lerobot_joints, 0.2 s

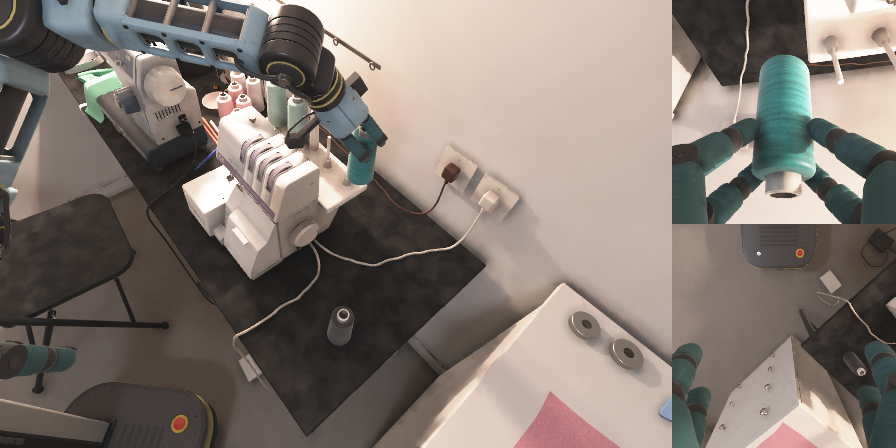R joints 139 4 -84 64 134 -115 -16, 347 27 487, 0 0 -100, 0 100 0, 112, tips 19 -66 131, 19 66 131, -19 66 131, -19 -66 131. L joints -20 133 14 82 -72 59 135, 575 505 341, 48 31 -82, -56 83 -1, 31, tips 19 23 131, 19 -24 131, -19 -21 131, -19 21 131. Torso joints 606. Camera 538 48 734, 1 58 -82, 99 8 7
{"right_j1.pos": 138.6, "right_j2.pos": 3.5, "right_j3.pos": -84.3, "right_j4.pos": 64.4, "right_j5.pos": 133.9, "right_j6.pos": -115.1, "right_j7.pos": -16.3, "right_grip.pos": 100, "right_thumb_x.pos": 18.6, "right_thumb_y.pos": -65.8, "right_thumb_z.pos": 131.2, "right_index_x.pos": 18.6, "right_index_y.pos": 65.7, "right_index_z.pos": 131.2, "right_middle_x.pos": -18.6, "right_middle_y.pos": 65.7, "right_middle_z.pos": 131.2, "right_ring_x.pos": -18.6, "right_ring_y.pos": -65.7, "right_ring_z.pos": 131.2, "left_j1.pos": -19.9, "left_j2.pos": 133.1, "left_j3.pos": 14.0, "left_j4.pos": 81.6, "left_j5.pos": -72.0, "left_j6.pos": 58.9, "left_j7.pos": 135.0, "left_grip.pos": 28, "left_thumb_x.pos": 19.2, "left_thumb_y.pos": 23.4, "left_thumb_z.pos": 130.5, "left_index_x.pos": 18.6, "left_index_y.pos": -24.3, "left_index_z.pos": 131.0, "left_middle_x.pos": -18.6, "left_middle_y.pos": -20.7, "left_middle_z.pos": 130.7, "left_ring_x.pos": -18.6, "left_ring_y.pos": 20.5, "left_ring_z.pos": 130.5, "t1.pos": 605.8}

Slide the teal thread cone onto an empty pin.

{"right_j1.pos": 138.6, "right_j2.pos": 3.5, "right_j3.pos": -84.3, "right_j4.pos": 64.5, "right_j5.pos": 133.8, "right_j6.pos": -115.1, "right_j7.pos": -16.3, "right_grip.pos": 100, "right_thumb_x.pos": 18.6, "right_thumb_y.pos": -65.8, "right_thumb_z.pos": 131.2, "right_index_x.pos": 18.6, "right_index_y.pos": 65.7, "right_index_z.pos": 131.2, "right_middle_x.pos": -18.6, "right_middle_y.pos": 65.7, "right_middle_z.pos": 131.2, "right_ring_x.pos": -18.6, "right_ring_y.pos": -65.7, "right_ring_z.pos": 131.2, "left_j1.pos": -14.3, "left_j2.pos": 131.7, "left_j3.pos": 8.3, "left_j4.pos": 81.0, "left_j5.pos": -73.4, "left_j6.pos": 63.4, "left_j7.pos": 138.3, "left_grip.pos": 15, "left_thumb_x.pos": 18.8, "left_thumb_y.pos": 12.2, "left_thumb_z.pos": 127.0, "left_index_x.pos": 18.6, "left_index_y.pos": -5.7, "left_index_z.pos": 125.1, "left_middle_x.pos": -18.6, "left_middle_y.pos": -3.4, "left_middle_z.pos": 124.9, "left_ring_x.pos": -18.6, "left_ring_y.pos": 4.2, "left_ring_z.pos": 124.8, "t1.pos": 605.8}
